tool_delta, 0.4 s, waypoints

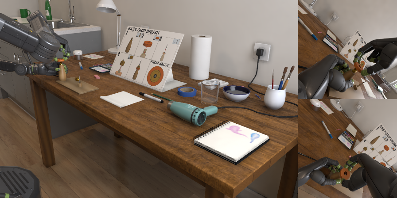R -458 348 1429, 2 99 -11, 73 6 68, 31, tips 15 23 125, 24 69 125, 6 69 125, -10 42 57, -22 42 52. L -456 403 1429, 80 2 -59, -59 0 -80, 23, tips 16 -24 124, 21 -61 125, 5 -64 125, -12 -66 121, -28 -61 109. Base. Camera 476, 0 37 93, 100 0 0

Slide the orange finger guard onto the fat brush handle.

R499500494500500500485t500510498i499495499m500495499r500500500l500500499 L499500500500500500485t498490498i500505498m500503499r500500500l500500500 B500500500
